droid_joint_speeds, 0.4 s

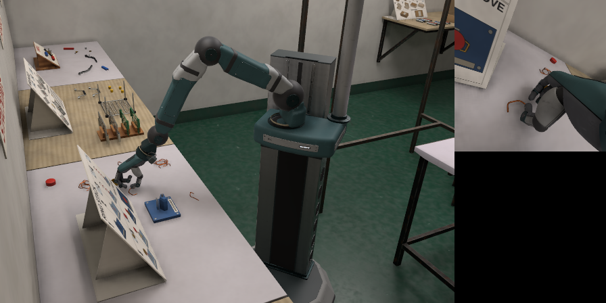R joints 54 53 101 -12 13, 429 -475 5, 13 6 -99, 42 -91 0, 2, tips 18 34 107, 18 60 108, 7 43 74. Torso joints 705. Base. Camera 1541 435 916, -80 -37 -47, -42 91 2

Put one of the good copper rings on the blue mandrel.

[0.01, 0.08, -0.04, -0.03, 0.00, 0.98, 0.000, 0.000, 0.000, 0.000, 0.000, 0.000, 0.000, 0.000, 0.000, 0.000, 0.000, 0.000, 0.000]
